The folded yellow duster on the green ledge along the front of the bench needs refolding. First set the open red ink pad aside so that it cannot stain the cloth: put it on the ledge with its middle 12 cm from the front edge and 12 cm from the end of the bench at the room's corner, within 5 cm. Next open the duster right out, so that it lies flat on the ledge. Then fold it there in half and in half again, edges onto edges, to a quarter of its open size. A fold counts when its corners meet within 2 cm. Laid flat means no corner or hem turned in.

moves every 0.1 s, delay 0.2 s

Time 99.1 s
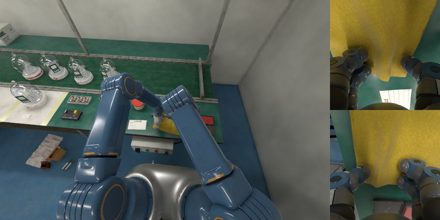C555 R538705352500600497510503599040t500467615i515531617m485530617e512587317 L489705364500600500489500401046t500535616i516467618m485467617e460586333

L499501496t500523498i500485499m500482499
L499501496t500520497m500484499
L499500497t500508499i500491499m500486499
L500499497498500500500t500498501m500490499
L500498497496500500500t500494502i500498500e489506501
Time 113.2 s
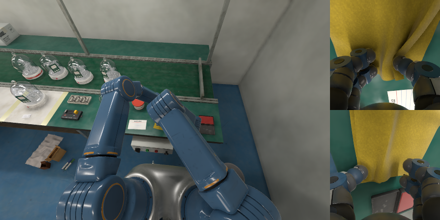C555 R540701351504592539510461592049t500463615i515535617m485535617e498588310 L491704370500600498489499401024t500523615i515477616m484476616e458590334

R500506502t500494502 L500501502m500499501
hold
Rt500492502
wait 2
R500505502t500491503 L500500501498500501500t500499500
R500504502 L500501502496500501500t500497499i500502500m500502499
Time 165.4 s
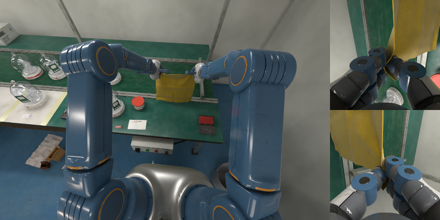C555 R547635410487568572507428569000t500494617i517507619m483510620e553550310 L492635417528568567492572431000t500511618i516495618m483496618e455552321

R498515484499500500500t500507496i498497499 L497517483498500500500
R498511475497500500500t500506496i498498499m502495498 L496513474496500500500
R498510472496500500500 L498511471496500500500t500492495m501505497
R498513473496500501500 L499512472496500500500
R497514476497500501500 L498513476
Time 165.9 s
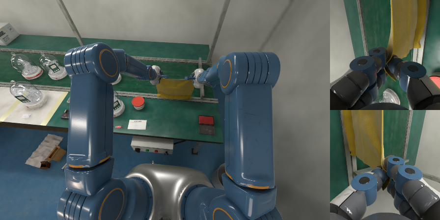C555 R546643402487570570507430571000t500495617i518507619m483510621e546549310 L491643408528570565492570429000t500511618i516495618m483496618e455551321

R498512480498500500500 L497512481498500501500
R499506488 L498506488
R500501495499500500500 L500501495499500500500t500492496
hold
R500500500
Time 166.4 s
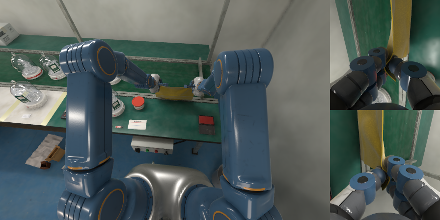C555 R545647394486572568507433573000t500495616i518507619m483510620e542548309 L490648400528573563492567426000t500511617i516496618m483496617e455549320

hold
hold
hold
R499500499
hold
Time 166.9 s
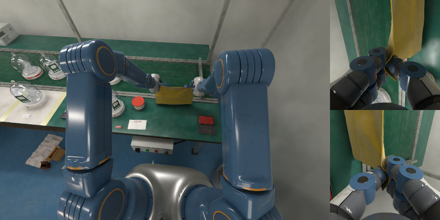C555 R545648394486573567507433574000t500495616i518507619m483510620e542548309 L490648400528573563492567426000t500511618i516495618m483496618e455549320

hold
hold
hold
hold
hold
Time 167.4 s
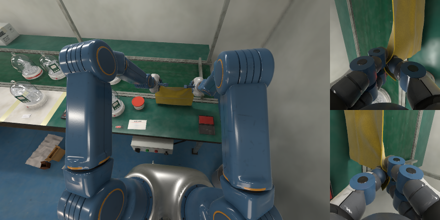C555 R545648394486573567507433574000t500495616i518507619m483510620e542548309 L490648400528573563492567426000t500511618i516495618m483496618e455549320

hold
hold
hold
hold
hold
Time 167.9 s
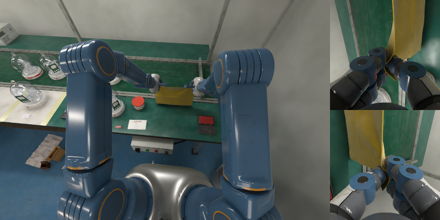C555 R545648394486573567507433574000t500495616i518507619m483510620e542548309 L490648400528573563492567426000t500511618i516495618m483496618e455549320

hold
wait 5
R500501498 L500501498
R499508492 L499508492
R498516484499500500500 L498516484499500500500
R498524478498500500500 L497525477498500500500
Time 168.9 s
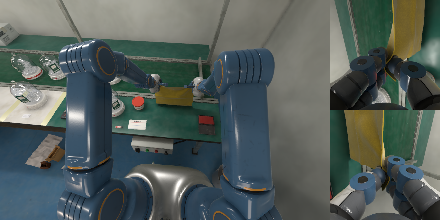C555 R545648393486572568508433574000t500495616i518507619m483510620e541549310 L490648399528573563492567426000t500511618i516495618m483496618e455550320

R498530473498500500500e479513506 L497530473498500500500
R497532470 L497532470
R497532469 L496532469
R497532469 L496532469
R498532469501500500500 L497532469501500500500
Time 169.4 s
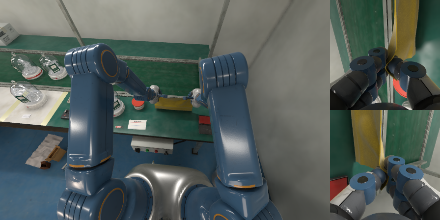C555 R544663379486574566508435575000t500495616i518507619m483510620e530556313 L488664386528574561492565424000t500511618i516496618m483496618e455555323

R497532469e481527508 L497532469
R497531469501500500500 L497531469501500500500
R496531469502500500500 L497531468502500500500
R497531468502500500500 L497531467502500500500
R497530467502500500500e488535505 L497530467502500500500
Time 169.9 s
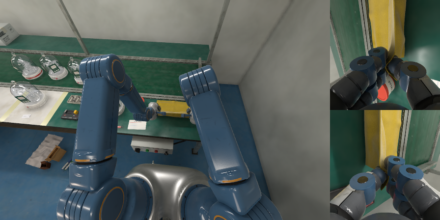C555 R542681363486573567507433574000t500495616i518507619m483510620e522571317 L486681369528573562492566426000t500511618i516495618m483496618e457568329

R496529467503500500500 L497529468503500500500
R497526470 L496526470503500500500
R498523474502500500500 L497522474502500499500
R498518479502500500500 L498517480
R499512485 L498512486501500500500
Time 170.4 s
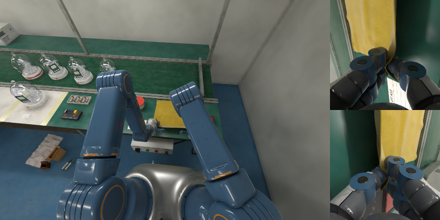C555 R540697346486570570507430571000t500495616i518507619m483510620e518590320 L485697352528570565492570429000t500511618i516495618m483496618e458586333

R500506493 L499506492
hold
hold
hold
hold
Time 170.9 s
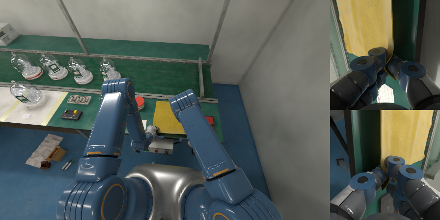C555 R540702341486569571508429570000t500495616i518507619m483510620e518595320 L484701346528569566492570429000t500511618i516495618m483496618e458591333

hold
R500499500
Re495502498
hold
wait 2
Rt500505497 Li499505497m501504498
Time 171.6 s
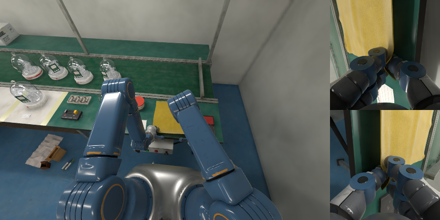C555 R540701341486569571508429570000t500495616i518507619m483510620e516595319 L484701347528569566492570429000t500511618i516495618m483496618e458590333

Rt500496501i498506502m502503501 Lt500502499i499496502m501495502
Rt500480503i498521502m502519501 Lt500518501i499478503m501478503
Rt500466500i498529500m502528499 Lt500530499i499468501m501468501
Ri499529497m501528496 Lt500527499i499467499m501467499
Rt500479498i499522497m501522496 Lt500519498
Rt500482498i499514497 Lt500518498i500484497m500484497
Rt500482498 Lt500518499
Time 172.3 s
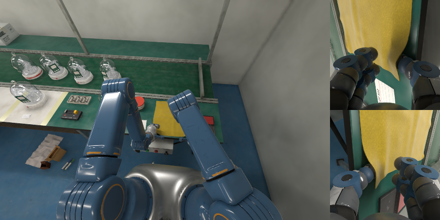C555 R540701341486569571508429570035t500472617i516530619m484530620e517594320 L484701347528569567492571430035t500529616i515471620m484471620e458590333

Rt500480498i500504499m500504499 Lt500519499
Rt500480499 Lt500520500
Rt500480500 Lt500520500i500499500
Rt500480501 Lt500520501
Rt500480502 Lt500521501
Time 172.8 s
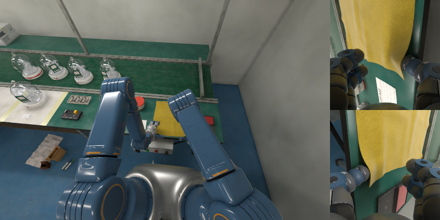C555 R540700342486569572508429570054t500464612i515540617m485540617e517594320 L484700348528569567492571430053t500536613i515460617m484460617e458589334

Rt500479502 Lt500522501
Rt500478502 Lt500523502
Rt500478502 Lt500523502
Rt500477502 Lt500524501
R500507495t500476501 L499507494t500525501
R499507493t500475501 L499507493t500526501
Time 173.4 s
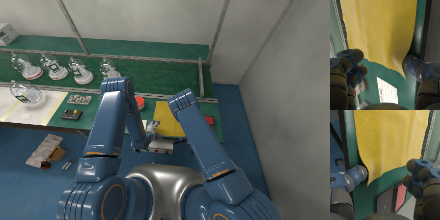C555 R540699342486568572508428569056t500462614i515541617m485540617e517593320 L484699348528569567492571430056t500538614i515460617m484460617e458589334

R499507490t500474500 L499507490t500526500
R499506487t500474500 L499506487t500527500
R499505485t500473499 L498505484t500528499
R498505483 L498504483
R498504480t500474498 L498504481t500527498e505509500
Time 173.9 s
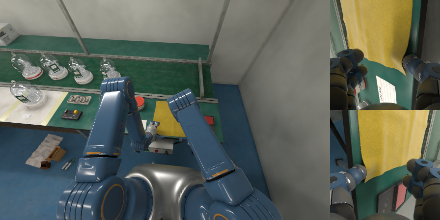C555 R540699339487568572508428569058t500460616i515541617m485540617e516593320 L484699345528568567492572431057t500539616i515460617m484460617e458589334

R498499482t500494499 L499498484t500501499e504506500
R498496484t500514500 L499495484t500484500
R498496488t500519501 L499496488t500480501
R499498494t500515500 L499499493
Rt500509500 Lt500492500
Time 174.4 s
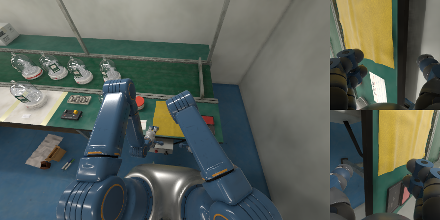C555 R539698330487569571508429570072t500446616i515541617m485540617e515595319 L483698336528569566492570429071t500553616i515460617m484460617e459591334

hold
hold
R501505504498500500500 L500505504498500500500
R501511509495500500500 L501510509495500501500
R502516514492500501500 L502515513492500501500
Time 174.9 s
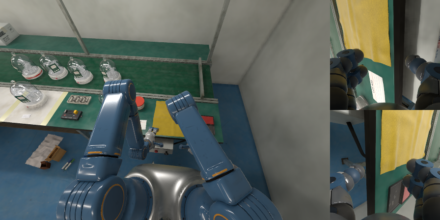C555 R538698329486569571507430571060t500458616i515541617m485540617e515595319 L483698335528570566492570429060t500542616i515460617m484460617e458592333

R503518516490500501500 L502518514490500501500
R503517514492500500500 L501517512492500501500
R501515510495500500500 L501515509495500500500
R500512506 L501512506
R500509503 L501509503
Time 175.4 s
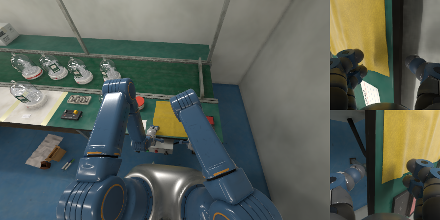C555 R540707336486578561508440580060t500458616i515541617m485540617e519595320 L483707341527579556491560420060t500542616i515460617m484460617e458591333

Re498506499 L500505501
hold
R500500500
hold
hold
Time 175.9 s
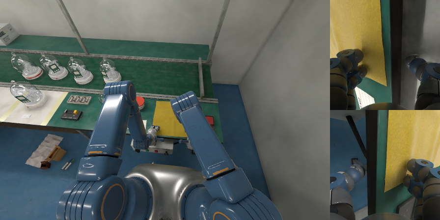C555 R540711338486579560508441580060t500458616i515541617m485541617e519597320 L484711343527579555491559420060t500542616i515460617m485459617e458594333

hold
R499500492 L499499493
R499500485 L499499486m500500501
R498499482 L499500483
R498500482 L499500483
R498500484 L498500485m500501500
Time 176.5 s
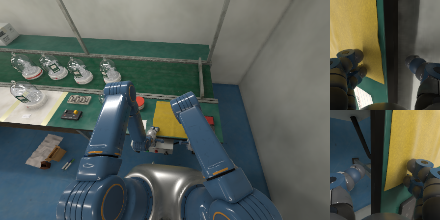C555 R539711334486579560508441580060t500458616i515541617m485541617e519598320 L483711339527579555491559420060t500542616i515460617m485459617e458595333

R499500487e494505498 L498500488
R499500493
L500500498
hold
Lm500501499
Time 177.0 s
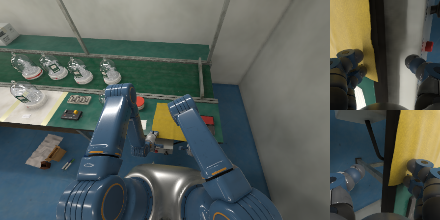C555 R539711327486579560508441580060t500458616i515541617m485541617e517601319 L482711333527579555491559420060t500542616i515460617m485459618e458597333

R500499500
R500496500 L500497501m501501499
R500494501 L500494503
R501495504 L501494506
R501497506 L502496510m500499501
R500500507 L501500510
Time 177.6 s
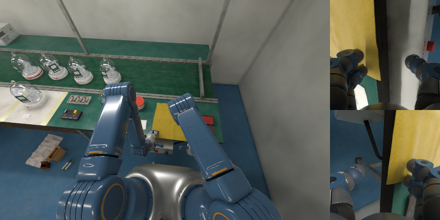C555 R539709328486579560508441580060t500458616i515541617m485541617e517599319 L483709335527579555491559420060t500542616i515460617m485460617e458595334

R500503505 L500503507
R500505502 L500506503
R500506500 L500506501
R500504500 L500504500
R500502499 L500502499
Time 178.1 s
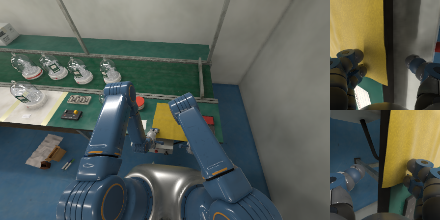C555 R539711330486579560508441580060t500458616i515541617m485541617e518599320 L483711338527579555491559420060t500542616i515460617m485459618e458595333

R500501498 L500501497
R500501496 L500501495
R500501495 L499501492m499502499
R500500494m500497500 L499500491m499503499
R499500494 L499500492m499504499
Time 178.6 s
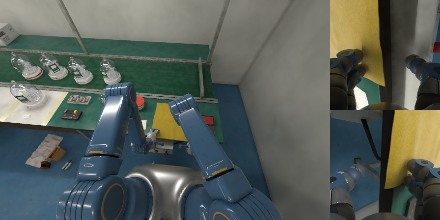C555 R539711329486579560508441580061t500458616i515541617m485543617e518600320 L483711336527579555491559420062t500542616i515460617m485457618e458597333

R499500496m499496500 L499500493m499504499
hold
R500500499m499496500 Lm500504500
hold
Rm500495500 Lm500504500
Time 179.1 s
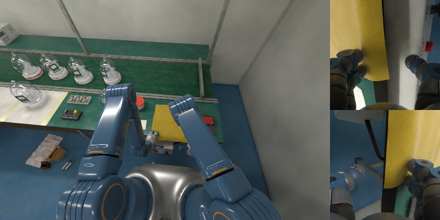C555 R539711327486579560508441580061t500458616i515541617m485542618e517601320 L482711333527579555491559420061t500542616i515460617m485458617e458597334

Lm500505500
L500500499500500500500
R500497499502500500500 L500497499502500500500
R499494499505500500500m499495500 L500494499505500500500
R498496499511500499500m500498500 L500496499511500499500m500501500
R498499500517500499500m500501500e493529494 L500499499517500498500m500498500
R499501500520500498500m500503500 L499501500520500498500m500497500
R498501500521500498500 L499502500520500498500
